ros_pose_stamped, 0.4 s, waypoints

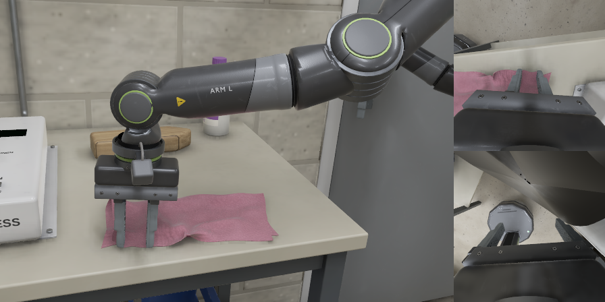R 324 -234 855, 0 0 -100, 0 -100 0, 110. L 489 629 834, 3 3 -100, 83 56 4, 30. Camera 129 1100 1207, 40 -84 -37, -89 -44 6
right_pose: {position: {x: 0.3244, y: -0.2344, z: 0.8550}, orientation: {x: 1.000, y: 0.000, z: -0.001, w: 0.001}}
right_gripper: {position: 0.1100}
left_pose: {position: {x: 0.4886, y: 0.6291, z: 0.8343}, orientation: {x: 0.469, y: 0.883, z: 0.020, w: 0.009}}
left_gripper: {position: 0.0305}

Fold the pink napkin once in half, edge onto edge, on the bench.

right_pose: {position: {x: 0.3251, y: -0.2338, z: 0.8548}, orientation: {x: 1.000, y: 0.000, z: -0.001, w: 0.001}}
left_pose: {position: {x: 0.4932, y: 0.6329, z: 0.8297}, orientation: {x: 0.469, y: 0.883, z: 0.015, w: 0.004}}
left_gripper: {position: 0.0393}
